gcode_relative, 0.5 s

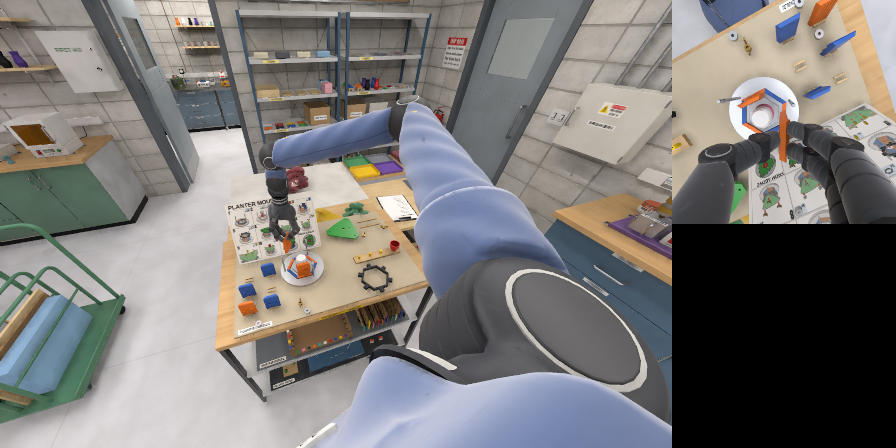R 785 -363 1088, 1 3 -100, 81 59 3, 5, tips 0 -15 176, 15 12 178, -15 13 177. Base. Camera 121 -65 1755, 57 -50 -65, -66 -75 0

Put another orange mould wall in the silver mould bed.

G91 G1 X-1.8 Y-6.0 Z-28.8 A-0.2 B-0.3 C-0.9 S0.0
